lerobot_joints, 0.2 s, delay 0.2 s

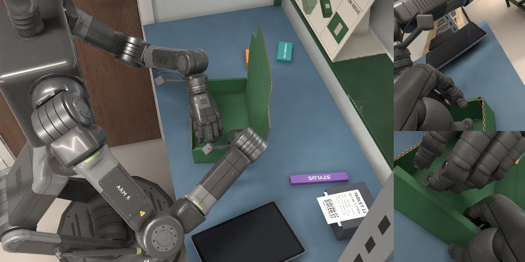R joints 28 43 -28 99 77 -76 -48, 429 -213 23, 0 0 -100, 26 97 0, 9, tips 15 36 124, 21 60 125, 4 59 125, -13 58 122, -27 58 109. L joints 42 4 -54 98 61 -74 -20, 341 -158 90, -10 -18 -98, -3 98 -18, 20, tips 15 -27 124, 20 -55 123, 4 -69 126, -12 -67 121, -27 -69 109. Torso joints 307. Base. Camera 127 -851 1036, 18 60 -78, 94 -33 -4
{"right_j1.pos": 27.8, "right_j2.pos": 42.9, "right_j3.pos": -28.4, "right_j4.pos": 98.9, "right_j5.pos": 76.8, "right_j6.pos": -76.2, "right_j7.pos": -48.2, "right_grip.pos": 9, "right_thumb_x.pos": 15.0, "right_thumb_y.pos": 36.1, "right_thumb_z.pos": 123.8, "right_index_x.pos": 21.4, "right_index_y.pos": 60.4, "right_index_z.pos": 124.9, "right_middle_x.pos": 3.7, "right_middle_y.pos": 59.4, "right_middle_z.pos": 125.0, "right_ring_x.pos": -12.6, "right_ring_y.pos": 58.4, "right_ring_z.pos": 121.9, "right_little_x.pos": -27.3, "right_little_y.pos": 57.7, "right_little_z.pos": 109.1, "left_j1.pos": 41.8, "left_j2.pos": 3.5, "left_j3.pos": -54.2, "left_j4.pos": 97.6, "left_j5.pos": 60.6, "left_j6.pos": -73.8, "left_j7.pos": -20.4, "left_grip.pos": 21, "left_thumb_x.pos": 15.3, "left_thumb_y.pos": -26.9, "left_thumb_z.pos": 124.4, "left_index_x.pos": 19.8, "left_index_y.pos": -55.2, "left_index_z.pos": 122.7, "left_middle_x.pos": 3.7, "left_middle_y.pos": -68.9, "left_middle_z.pos": 125.8, "left_ring_x.pos": -12.5, "left_ring_y.pos": -66.8, "left_ring_z.pos": 121.4, "left_little_x.pos": -27.4, "left_little_y.pos": -68.9, "left_little_z.pos": 109.0, "t1.pos": 306.6, "forward.pos": 0.0, "left.pos": 0.0, "turn_left.pos": 0.0}

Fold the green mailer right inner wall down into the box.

{"right_j1.pos": 27.7, "right_j2.pos": 42.9, "right_j3.pos": -28.4, "right_j4.pos": 98.7, "right_j5.pos": 76.8, "right_j6.pos": -76.2, "right_j7.pos": -48.4, "right_grip.pos": 10, "right_thumb_x.pos": 14.7, "right_thumb_y.pos": 35.7, "right_thumb_z.pos": 123.8, "right_index_x.pos": 21.5, "right_index_y.pos": 60.0, "right_index_z.pos": 124.8, "right_middle_x.pos": 3.7, "right_middle_y.pos": 57.7, "right_middle_z.pos": 124.3, "right_ring_x.pos": -12.4, "right_ring_y.pos": 57.3, "right_ring_z.pos": 121.2, "right_little_x.pos": -27.4, "right_little_y.pos": 58.1, "right_little_z.pos": 109.1, "left_j1.pos": 40.2, "left_j2.pos": 4.6, "left_j3.pos": -54.6, "left_j4.pos": 96.3, "left_j5.pos": 60.5, "left_j6.pos": -71.9, "left_j7.pos": -23.0, "left_grip.pos": 25, "left_thumb_x.pos": 15.4, "left_thumb_y.pos": -26.8, "left_thumb_z.pos": 124.4, "left_index_x.pos": 20.7, "left_index_y.pos": -65.8, "left_index_z.pos": 125.6, "left_middle_x.pos": 4.0, "left_middle_y.pos": -67.1, "left_middle_z.pos": 125.5, "left_ring_x.pos": -12.5, "left_ring_y.pos": -67.0, "left_ring_z.pos": 121.5, "left_little_x.pos": -27.5, "left_little_y.pos": -68.7, "left_little_z.pos": 109.0, "t1.pos": 306.6, "forward.pos": -0.1, "left.pos": -0.1, "turn_left.pos": 0.0}
